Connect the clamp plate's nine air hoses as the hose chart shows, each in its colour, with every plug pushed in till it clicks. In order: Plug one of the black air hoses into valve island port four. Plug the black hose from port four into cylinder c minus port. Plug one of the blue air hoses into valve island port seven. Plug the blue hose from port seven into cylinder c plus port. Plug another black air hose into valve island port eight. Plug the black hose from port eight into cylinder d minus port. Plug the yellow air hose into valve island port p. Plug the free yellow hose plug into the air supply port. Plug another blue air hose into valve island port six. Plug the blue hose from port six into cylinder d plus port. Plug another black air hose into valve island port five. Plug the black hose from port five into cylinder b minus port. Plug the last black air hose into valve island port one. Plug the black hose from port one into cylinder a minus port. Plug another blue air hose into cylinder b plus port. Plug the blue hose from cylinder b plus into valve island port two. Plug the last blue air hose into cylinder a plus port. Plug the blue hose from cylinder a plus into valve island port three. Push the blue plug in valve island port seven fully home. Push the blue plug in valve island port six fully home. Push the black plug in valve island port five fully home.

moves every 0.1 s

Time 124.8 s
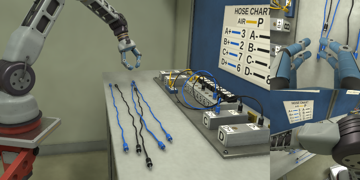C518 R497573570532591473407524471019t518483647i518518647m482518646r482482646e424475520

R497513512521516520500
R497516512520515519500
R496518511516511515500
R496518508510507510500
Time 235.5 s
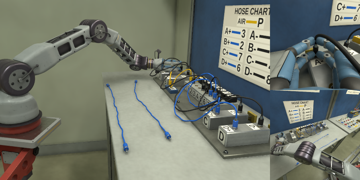C518 R562577595598503482482496402001t520493648i518510647m482510645r482492645e449525546

R502512499
R502513499
hold
R502508499
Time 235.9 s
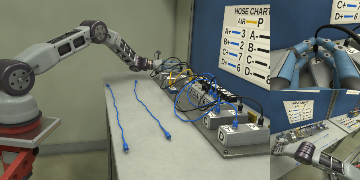C518 R562579595598504482482496402000t519496647i518508646m482510644r482493644e449526546

hold
hold
hold
hold
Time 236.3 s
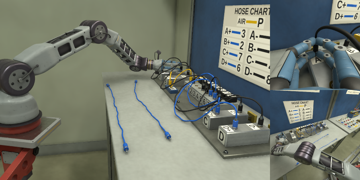C518 R562579595598504482482496402000t519496647i518508646m482510644r482493644e449525546

R502506499
R501503499
R501501499t500502498i500495498m500499500r500499500
R500499499t500493499i500504499m500504501r500494501
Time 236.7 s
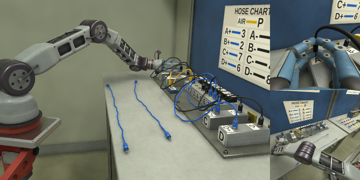C518 R562579595598504482482496402000t519495647i518507646m482510644r482492644e449525546

R500498499t500487499i500510500m500508502r500490502
R501497500t500488500r500490503
R503495500r500491502
R505494498r500496501
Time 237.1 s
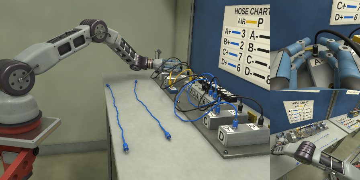C518 R563578595598504482482496402018t519482647i518517646m482517646r482481647e449524546

R506495498r500499500
R505498499r500501500
R503500499
hold
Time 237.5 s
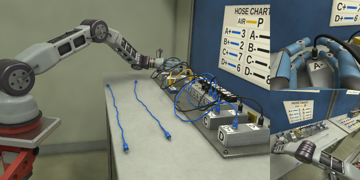C518 R565577594598504482482496402019t519482647i518517646m482517646r482482647e450524545

hold
Rt500502500i500499500m500499500r500502500
Rt500505500i500495500m500496500r500506500
Rt500505500
Rt500505500i500495500m500496500r500506500
Rt500505500i500495500m500496500r500500499
